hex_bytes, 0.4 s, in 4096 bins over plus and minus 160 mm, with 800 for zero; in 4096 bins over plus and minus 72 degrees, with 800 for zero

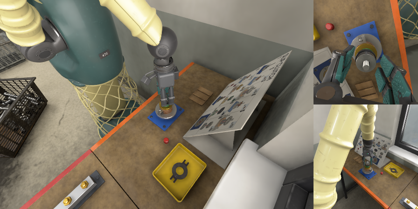R 4 450 393, 2 100 1, -20 0 98, 56. Base. Camera 588, -6 79 61, 100 7 0

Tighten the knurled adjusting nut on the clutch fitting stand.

8028067FD8038055087FE800800800
